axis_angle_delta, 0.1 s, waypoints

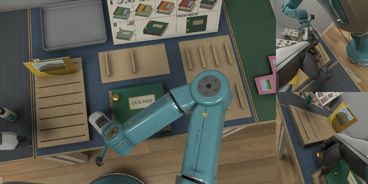R 382 -41 21, 0 -1 -100, 85 53 0, 16, tips 16 30 124, 24 60 125, 7 60 125. L 345 227 94, 0 0 -100, -1 100 0, 23, tips 16 -20 106, 17 -73 107, 6 -44 74. Base. Camera 199 -143 979, 29 -4 -95, -14 -99 0

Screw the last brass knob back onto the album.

right position: 0.0 0.0 1.6; rotation: 0.09 -0.02 1.00 3.8; gripper: 0.0; thumb: 0.1 1.7 -0.5; index: -0.2 -0.9 -0.3; middle: 0.0 -0.9 -0.4
left position: 0.1 0.1 0.0; rotation: -0.09 -0.99 -0.13 0.4; gripper: 2.4; thumb: 0.0 0.0 0.0; index: 0.0 0.0 0.1; middle: 0.0 0.0 0.0
base: 0.0 0.0 0.0
